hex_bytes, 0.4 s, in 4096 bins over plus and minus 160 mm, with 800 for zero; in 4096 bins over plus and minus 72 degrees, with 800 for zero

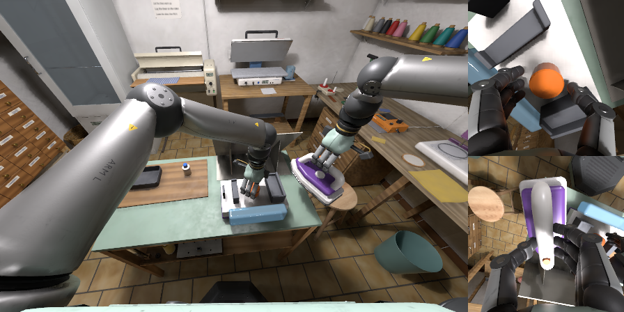R 332 428 381, 0 100 0, -86 0 -52, 22, tips 0 -21 145, 23 18 146, 0 18 146, -23 18 146. L 84 588 387, 0 100 0, 51 0 86, 71, tips 0 45 145, 23 -43 147, 0 -44 147, -23 -43 147. Base. Camera 706, 0 71 70, 100 0 0

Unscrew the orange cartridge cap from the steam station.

800800800800800800F26800800800800800800800800800800800800808800805809804CA7722800800800800800800800800800800800800800800800
